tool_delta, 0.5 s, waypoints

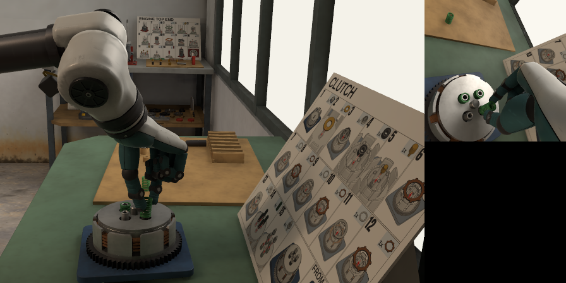R -81 279 666, 3 100 1, 56 -2 82, 4, tips 15 32 125, 16 58 126, 7 44 65, -10 43 58, -22 41 53. Base. Camera 1175, 1 28 96, 100 -4 0

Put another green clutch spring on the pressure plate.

R501499504501501500496t501508498i501493498m500500500r500499501l500500500 B500500500
